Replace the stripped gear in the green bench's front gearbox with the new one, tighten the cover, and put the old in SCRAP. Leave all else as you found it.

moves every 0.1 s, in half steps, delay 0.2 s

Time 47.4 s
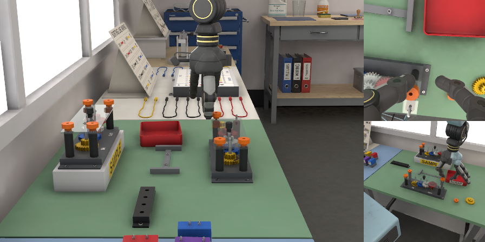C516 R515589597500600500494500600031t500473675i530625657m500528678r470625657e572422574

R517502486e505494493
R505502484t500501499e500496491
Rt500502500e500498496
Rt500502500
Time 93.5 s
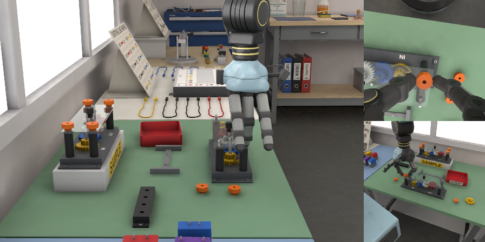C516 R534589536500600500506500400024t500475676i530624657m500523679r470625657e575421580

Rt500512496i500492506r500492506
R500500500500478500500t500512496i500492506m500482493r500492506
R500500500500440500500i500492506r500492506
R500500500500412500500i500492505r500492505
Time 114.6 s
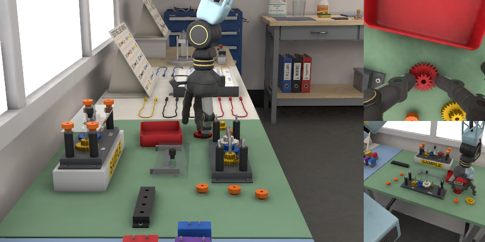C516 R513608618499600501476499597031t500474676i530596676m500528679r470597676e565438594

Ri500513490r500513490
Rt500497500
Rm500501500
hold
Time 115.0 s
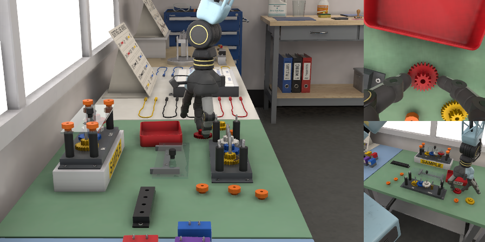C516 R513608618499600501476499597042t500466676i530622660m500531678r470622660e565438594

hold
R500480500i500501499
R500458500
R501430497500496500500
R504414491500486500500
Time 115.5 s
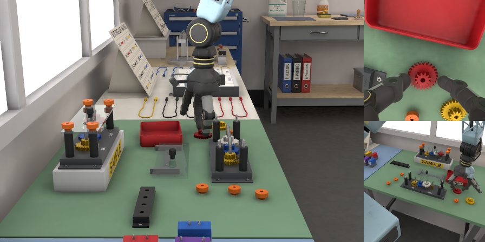C516 R513606618499600501476499597043t500466676i530624658m500532678r470625657e565437594

R510414465500466500500i500502498e557438484
R519428436499446498500
R525450410499430498500
R528470399499422498500
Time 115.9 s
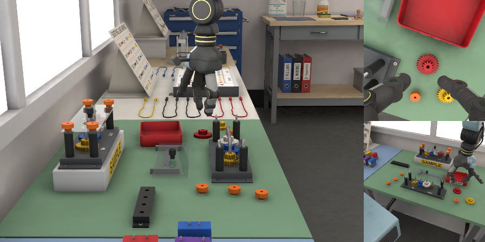C516 R514591615498600501465498594043t500466676i530623658m500532678r470625657e575426590

R532486393502416499500
R532494393502416499500
R531500391499420498500
R530502394499426498500
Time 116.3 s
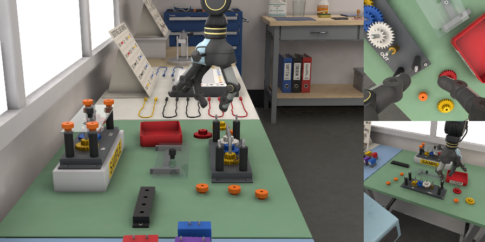C516 R521584593498600501417498556043t500466676i530623659m500532678r470625657e583417584

R528514406499440498500
R523524423499456498500
R514534455499476498500
R503536485
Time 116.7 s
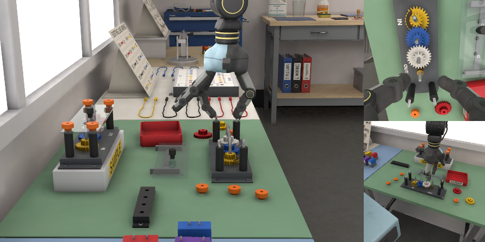C516 R526585572498600501400498510043t500466676i530623659m500532678r470625657e583414578

R502524499498500501500
R500510500498500501500
hold
hold
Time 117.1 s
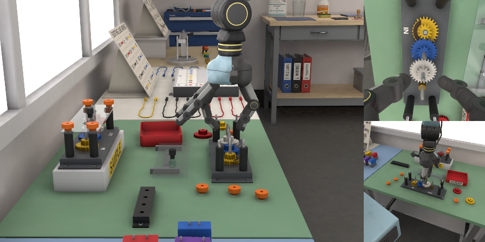C516 R527591568498600500400498503043t500466676i530623659m500532678r470625657e578418576

R499510503500516500500
R501520502500530500500
R501526502500536500500
R500526500500532500500
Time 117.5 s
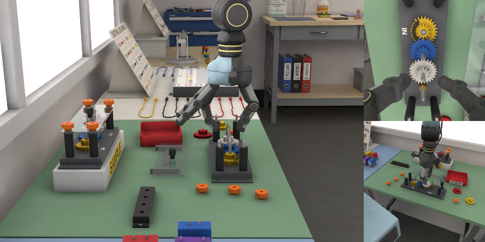C516 R527592569498600500400498506043t500466676i530623659m500532678r470625657e578418576

R501522502500520500500
R500518500
R500512500
hold
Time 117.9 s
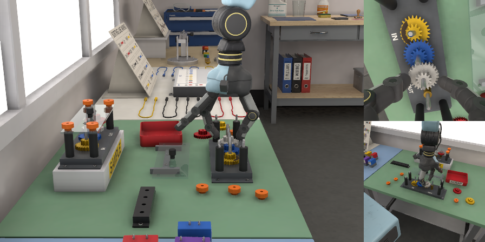C516 R528597569499600500404499528043t500466676i530623659m500532678r470625657e573421573

hold
hold
Rt500504500i500502498m500496500
Rt500505500m500495500
Rt500505500m500495500
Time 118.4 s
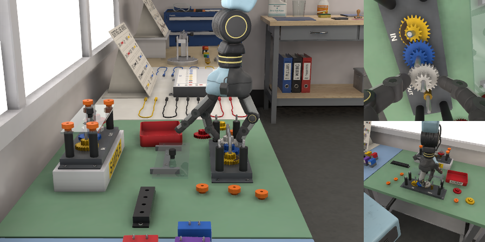C516 R528599569499600500404499528043t500466676i530623659m500532678r470625657e571422573

Rt500505500m500495500
Rt500505500m500495500
Rt500505500m500499500
Rt500505500
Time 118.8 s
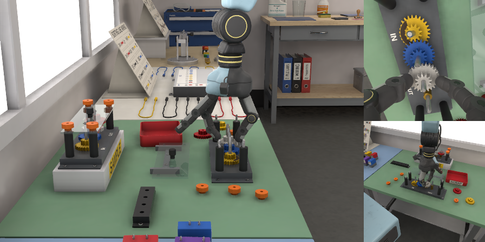C516 R528598569499600500404499528034t500471676i530622660m500528678r470625657e572422573

Rt500502499m500495498
Rt500504498i500500499m500490497r500498502
Rt500507497i500496503m500484495r500493506
Rt500509497i500493506m500484495r500490508
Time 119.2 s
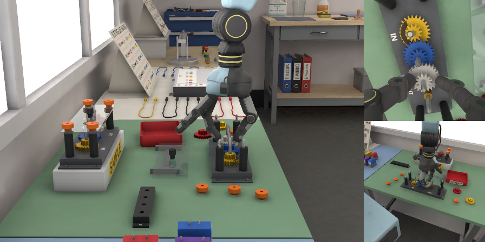C516 R528598569499600500404499528031t500474676i530622660m500528679r470625657e572422573

Ri500494505r500491507
Ri500495503r500492506
Ri500495503r500492505
Rr500492505
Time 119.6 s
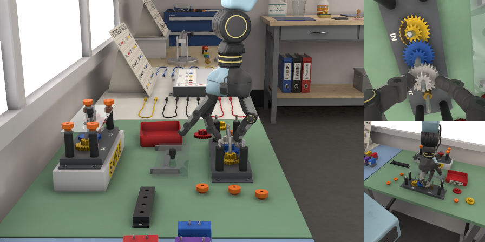C516 R527598569499600500404499528031t500473676i530614666m500527678r470616665e572422573

R500492500i500501499r500492505
R500478500r500492505
R500468500r500492504e527480508
R500464500e530478508
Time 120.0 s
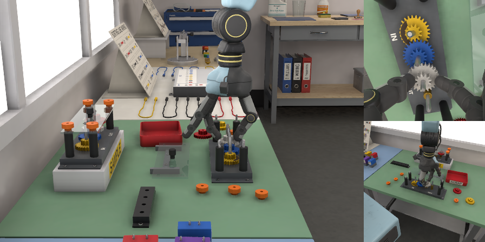C516 R527597569499600500404499528031t500473676i530603673m500527678r470605671e572422573

R501462502e531476506
R500462500r500496502e531476501
R501458493e533476498
R500452479e536472491
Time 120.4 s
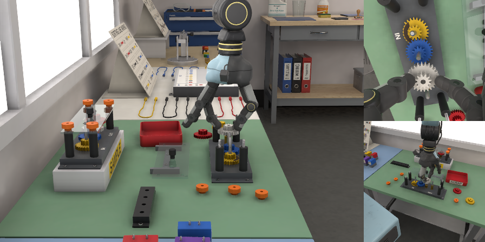C516 R527591569498600500404498528031t500473676i530602674m500527678r470598675e578417574

R499454453500496500500e530474476
R499468420500494500500
R496484395499492498500
R496494386499492498500
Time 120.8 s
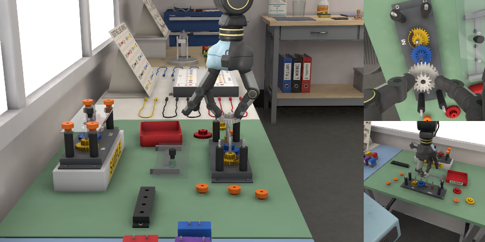C516 R527581562498600500403498526031t500473676i530602674m500527678r470595676e585411571

R496500386500490500500
R498502386500490500500
R497504385498490501500
R497508387497490499500
